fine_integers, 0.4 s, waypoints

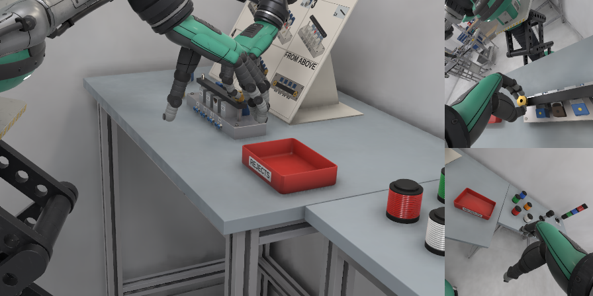R 410 -170 187, 0 0 -100, 99 17 0, 96, tips 15 -12 123, 21 106 124, 4 106 125, -13 107 122, -28 104 102. L 461 257 92, 0 0 -100, 73 69 0, 20, tips 14 -28 124, 24 -63 126, 6 -63 125, -10 -42 57, -22 -41 51. Camera 410 -1021 466, 1 93 -36, 100 -1 2
41001,-17033,18661,-20231,-24021,-46,9600,1494,-1203,12307,2111,10565,12424,395,10633,12532,-1254,10668,12163,-2815,10436,10223,46117,25677,9187,12418,28855,50,1980,1415,-2846,12411,2417,-6325,12557,590,-6326,12486,-982,-4152,5669,-2193,-4134,5090

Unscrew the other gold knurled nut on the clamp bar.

40983,-17028,18675,-20238,-24022,-44,9600,1492,-1200,12307,2112,10562,12425,393,10631,12533,-1256,10666,12164,-2816,10434,10224,46020,25742,9247,4598,31094,-15,479,1805,-4963,11707,2210,-5211,12211,570,-5453,12109,-982,-4249,5572,-2147,-4102,5122
